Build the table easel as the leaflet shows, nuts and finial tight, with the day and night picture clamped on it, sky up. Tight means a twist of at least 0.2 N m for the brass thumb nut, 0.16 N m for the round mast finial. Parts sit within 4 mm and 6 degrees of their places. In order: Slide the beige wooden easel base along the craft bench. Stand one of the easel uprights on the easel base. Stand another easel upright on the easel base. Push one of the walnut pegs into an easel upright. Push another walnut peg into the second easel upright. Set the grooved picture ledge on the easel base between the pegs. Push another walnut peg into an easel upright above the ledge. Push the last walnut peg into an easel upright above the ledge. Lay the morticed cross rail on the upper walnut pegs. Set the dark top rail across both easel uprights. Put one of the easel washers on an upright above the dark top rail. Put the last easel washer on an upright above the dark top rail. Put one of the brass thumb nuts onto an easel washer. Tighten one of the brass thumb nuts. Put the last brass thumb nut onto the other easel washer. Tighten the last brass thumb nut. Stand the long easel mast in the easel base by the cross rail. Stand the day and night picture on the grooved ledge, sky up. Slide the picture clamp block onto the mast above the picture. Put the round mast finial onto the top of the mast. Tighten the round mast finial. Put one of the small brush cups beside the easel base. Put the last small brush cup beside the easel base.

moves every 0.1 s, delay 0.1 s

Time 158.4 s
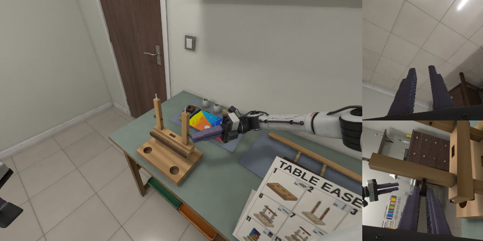C540 R510612351404514477511598513013e600560309 L399600278457589513498513401024e371528222 E480540

R495501504
R495501505
R495501504
R501500500
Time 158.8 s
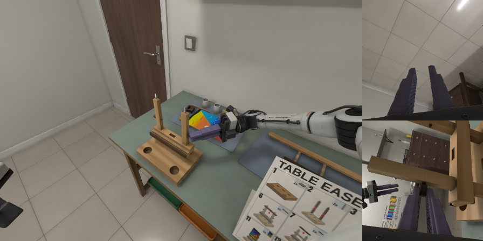C540 R508612352404514477511598513013e599561310 L399600278457589513498513401024e371528222 E480540

hold
R501500499
hold
hold
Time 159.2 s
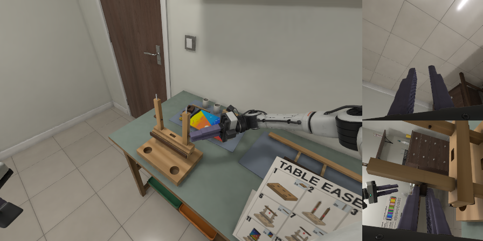C540 R509612352404514478512598513013e599561310 L399600278457589513498513401024e371528222 E480540

hold
R500500500500500500515
R500500500500500500511
hold
hold
